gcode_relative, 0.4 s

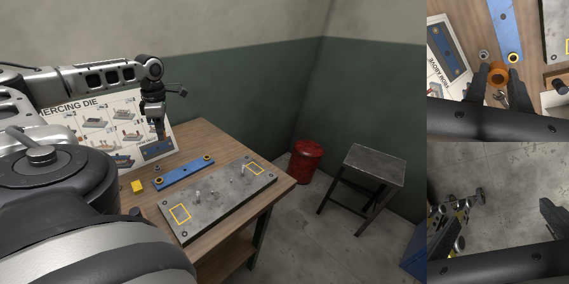R 305 -461 369, 0 0 -100, 0 -100 0, 110. L 277 577 188, 0 0 -100, -50 -86 0, 26. Base. Head 52 36. Camera 94 69 521, 50 64 -58, 79 -62 0

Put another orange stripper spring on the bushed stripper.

T2 G91 G1 X0.0 Y0.0 Z0.0 A0.0 B0.0 C0.0 S1.4
M100 (base) -24.5 0.0 0.1
